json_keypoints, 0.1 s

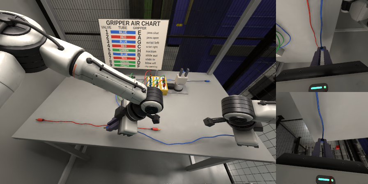R 278 -454 928, -8 -66 -75, 94 -30 16, 13. L 340 114 937, 7 62 -78, -100 2 -7, 13. Camera 150 -3 1358, 68 -2 -73, -3 -100 0
{"right": {"points": [287.1, -375.8, 1017.9, 262.3, -449.6, 925.2, 293.0, -459.3, 930.4]}, "left": {"points": [331.7, 39.1, 1030.4, 323.6, 114.3, 935.8, 356.1, 113.7, 938.1]}}

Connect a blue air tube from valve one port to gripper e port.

{"right": {"points": [310.8, -363.1, 1044.0, 294.9, -430.1, 945.1, 313.2, -438.0, 949.7]}, "left": {"points": [356.1, 54.3, 1056.8, 354.7, 118.1, 954.7, 375.1, 118.5, 956.8]}}
